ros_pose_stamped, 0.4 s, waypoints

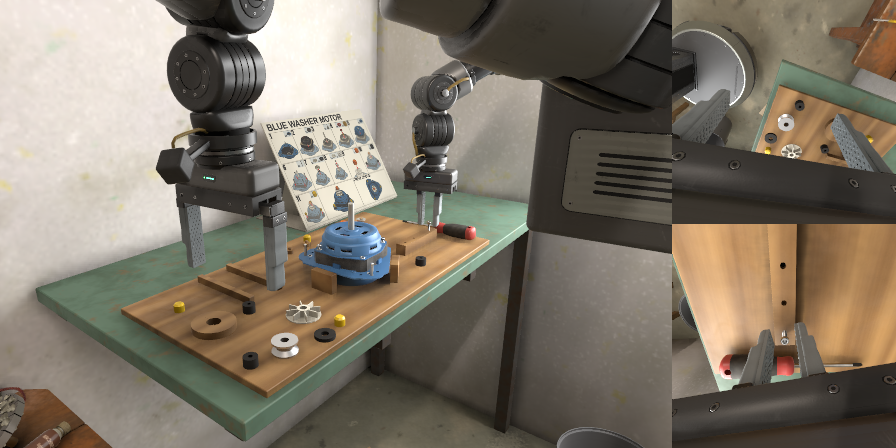R 462 -403 63, 0 0 -100, 100 9 0, 24. L 420 271 205, 0 0 -100, 100 1 0, 110. Base. Camera 39 647 430, 51 -80 -32, -84 -54 -1
right_pose: {position: {x: 0.4618, y: -0.4031, z: 0.0627}, orientation: {x: -0.674, y: -0.739, z: 0.000, w: 0.000}}
right_gripper: {position: 0.0241}
left_pose: {position: {x: 0.4202, y: 0.2710, z: 0.2048}, orientation: {x: 0.705, y: 0.709, z: -0.001, w: 0.001}}
left_gripper: {position: 0.1100}
base: {forward: 0.0000, left: 0.0000, turn_left: 0.000}

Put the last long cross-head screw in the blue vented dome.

right_pose: {position: {x: 0.4614, y: -0.4035, z: 0.0630}, orientation: {x: -0.674, y: -0.739, z: 0.001, w: -0.002}}
right_gripper: {position: 0.0106}
left_pose: {position: {x: 0.4203, y: 0.2710, z: 0.2047}, orientation: {x: 0.705, y: 0.709, z: -0.001, w: 0.001}}
